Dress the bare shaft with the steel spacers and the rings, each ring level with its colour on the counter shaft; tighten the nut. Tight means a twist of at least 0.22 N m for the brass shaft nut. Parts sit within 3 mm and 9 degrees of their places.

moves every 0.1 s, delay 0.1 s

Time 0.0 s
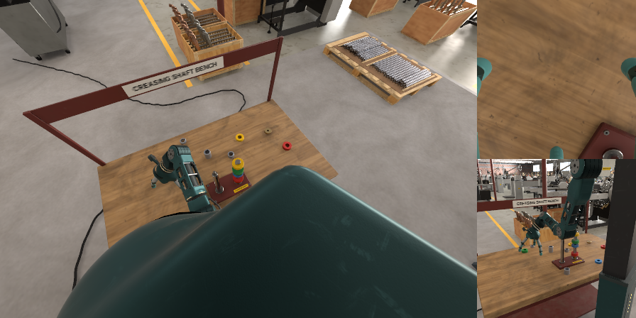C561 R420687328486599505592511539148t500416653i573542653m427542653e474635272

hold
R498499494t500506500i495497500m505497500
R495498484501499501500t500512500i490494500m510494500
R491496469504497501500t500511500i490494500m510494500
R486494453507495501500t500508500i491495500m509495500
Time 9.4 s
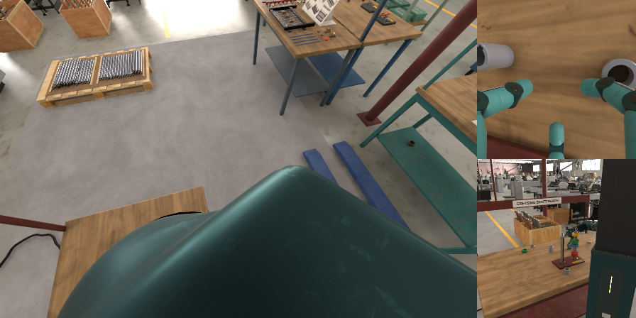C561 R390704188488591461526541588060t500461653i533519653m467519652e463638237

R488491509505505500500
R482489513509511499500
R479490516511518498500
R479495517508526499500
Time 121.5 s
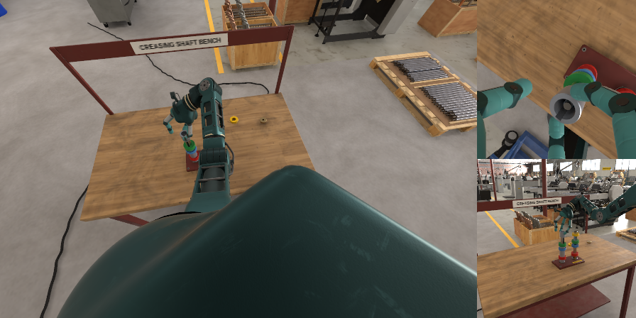C561 R437644365464593489592537513047t500461653i523513654m474515655e482609309

R500512500
R500516500
R500520500
R500517500
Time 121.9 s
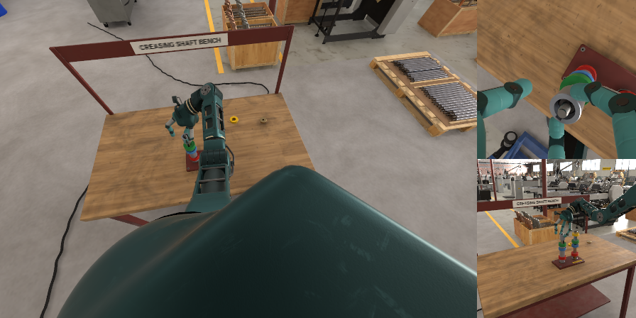C561 R437650365464593489592537513047t500461653i523513654m473515655e482610309

R500510500
R500504500
hold
hold
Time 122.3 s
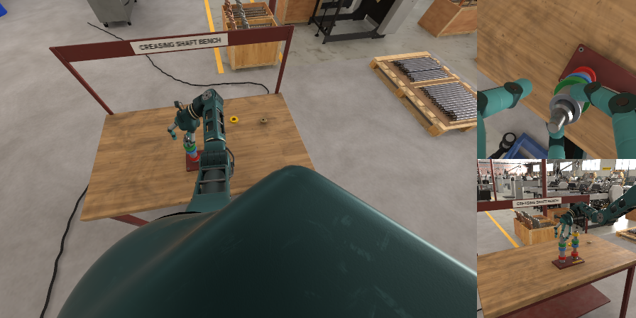C561 R437655365464593489592537513047t500461653i523513654m473515655e482610308

R500497500i498499499m508495498
R501495500i499500500m503498499
R502490500500500499500i500500499m499500500
R501485500502500497500t500498500i501500500m499501500
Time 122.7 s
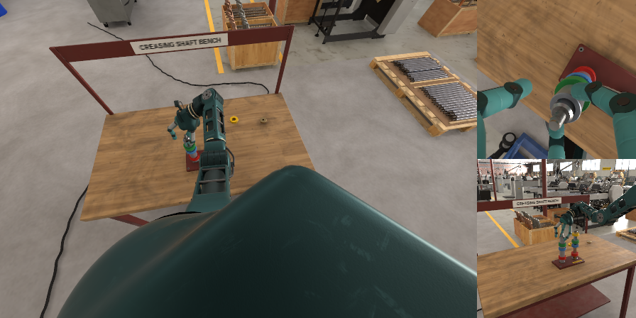C561 R438654365464593489592537513049t500461653i524514654m473516655e482610308

R494481497505499492500t500497500m498501500
R485479491507497488500t500493500i510506500m492505498
R473475485510496484500t500488500i516509499m487507498
R464474479514495482500t500491500m489506498
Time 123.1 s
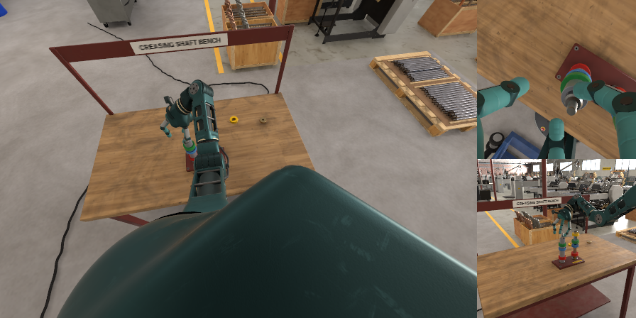C561 R434645363477597497595523518059t500456653i529517654m469518654e478611306

R459479473517494491500t500496500
R457487469518492502500t500501500m498501499
R462493469516492509500t500503500
R467496471512494512500t500504500
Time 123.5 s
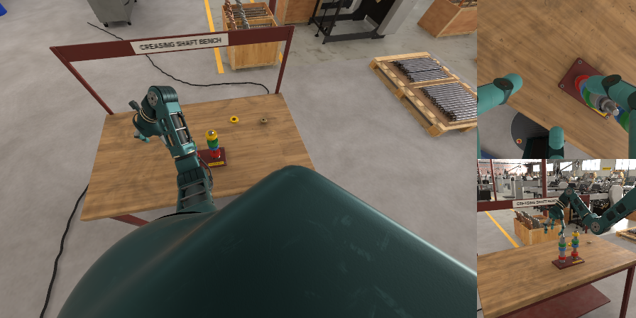C561 R417638352484597520595509531078t500450653i539523653m460523653e467618297

R476499478508496509500t500504500
R484500486505498504500
R491500494
hold
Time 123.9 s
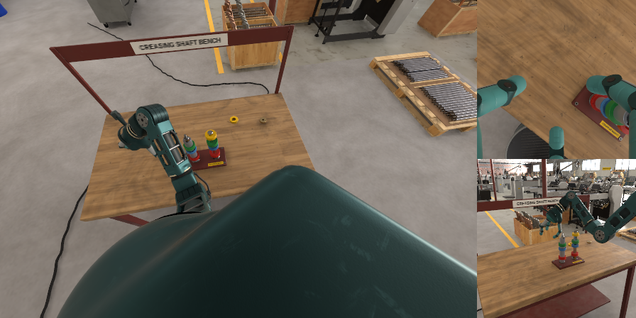C561 R407637344473592530592515537075t500454653i540523653m460523652e465625287

R500500500500500500500
hold
B499500499
B494500490
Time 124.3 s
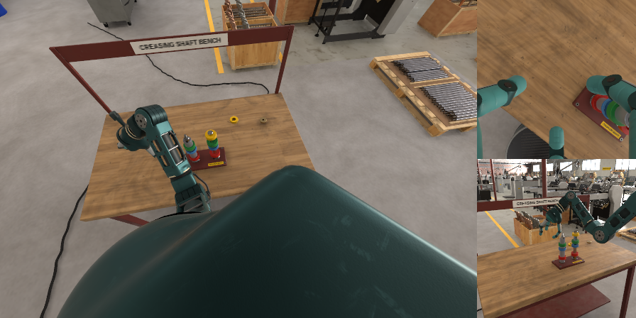C561 R407637344473592530592515537075t500454653i540523653m460523652e464625286

B485500474
R503499500 B475501457
B467502444
B463502437
